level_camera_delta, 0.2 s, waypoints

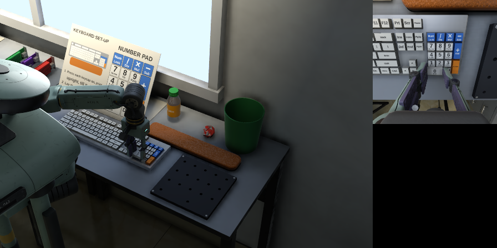R -160 1322 1387, 0 100 0, 86 0 -52, 35. Base. Camera 2169, 1 65 76, 100 -1 0

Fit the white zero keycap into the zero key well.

R501500499500500500495 B500500500
